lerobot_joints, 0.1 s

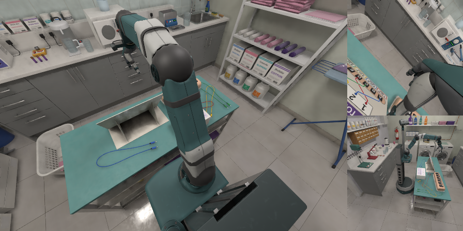R joints 0 25 71 62 -8, 649 5 413, -26 -8 -96, 96 10 -26, 72, tips 15 -12 123, 16 105 124, 6 46 87. Torso joints 668. Base. Head -31 53. Camera 4 135 812, 52 -31 -80, -51 -86 0
{"j1.pos": 0.5, "j2.pos": 25.2, "j3.pos": 70.6, "j4.pos": 62.3, "j5.pos": -8.0, "grip.pos": 75, "thumb_x.pos": 15.1, "thumb_y.pos": -12.1, "thumb_z.pos": 123.0, "index_x.pos": 16.2, "index_y.pos": 104.6, "index_z.pos": 124.2, "middle_x.pos": 5.6, "middle_y.pos": 46.0, "middle_z.pos": 87.1, "t1.pos": 668.4, "forward.pos": 0.0, "left.pos": 0.0, "turn_left.pos": 0.0, "pan.pos": -30.8, "tilt.pos": 53.0}

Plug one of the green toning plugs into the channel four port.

{"j1.pos": 0.5, "j2.pos": 25.2, "j3.pos": 70.6, "j4.pos": 62.3, "j5.pos": -8.1, "grip.pos": 75, "thumb_x.pos": 15.0, "thumb_y.pos": -11.9, "thumb_z.pos": 123.1, "index_x.pos": 15.7, "index_y.pos": 105.7, "index_z.pos": 124.2, "middle_x.pos": 6.3, "middle_y.pos": 43.1, "middle_z.pos": 74.7, "t1.pos": 668.4, "forward.pos": 0.1, "left.pos": 0.0, "turn_left.pos": 0.0, "pan.pos": -30.8, "tilt.pos": 53.0}
